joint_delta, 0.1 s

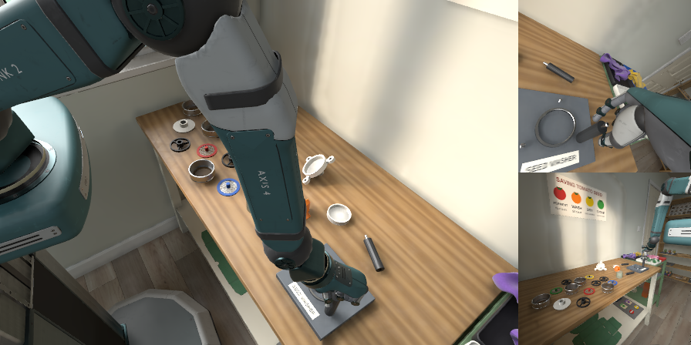R joints 34 59 110 -25 0, 507 -287 102, 0 0 -100, 83 -56 0, 4, tips 1 32 124, 30 58 125, 7 44 70. Torso joints 823. Camera 259 -436 718, 30 62 -72, 90 -43 0

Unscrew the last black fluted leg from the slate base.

R500500500500500510t510493500i489507500m500500500
